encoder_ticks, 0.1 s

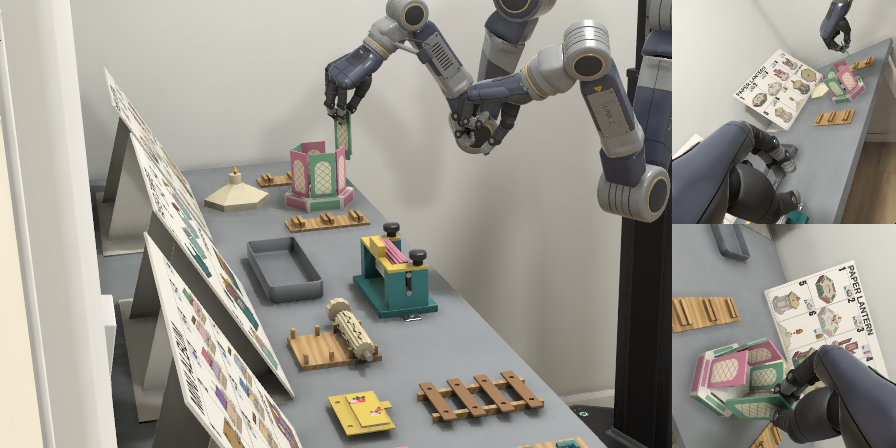R joints 61 26 -41 127 17 -101 -24, 419 -350 167, 9 -38 -92, 98 19 2, 0, tips 15 38 125, 24 52 126, 7 52 126, -10 42 58, -21 41 53. L joints 12 29 5 113 57 -110 -39, 441 131 210, 17 -29 -94, -47 81 -34, 16, tips 15 -31 125, 23 -63 126, 7 -62 125, -10 -40 66, -21 -39 59. Torso joints 568. Base. Camera 1459 1535 630, -45 -84 -30, -87 48 -4
2745,2342,1576,3492,2243,900,1773,0,15,38,125,24,52,126,7,52,126,-10,42,58,-21,41,53,2186,2380,2103,3339,2699,799,1599,16,15,-31,125,23,-63,126,7,-62,125,-10,-40,66,-21,-39,59,568,0,0,2048

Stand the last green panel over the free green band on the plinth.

2758,2272,1551,3468,2194,974,1737,0,16,45,122,23,47,124,6,48,124,-10,42,58,-21,40,53,2185,2380,2103,3338,2698,800,1599,16,15,-31,125,24,-63,126,7,-63,125,-10,-40,66,-21,-39,59,568,0,0,2048
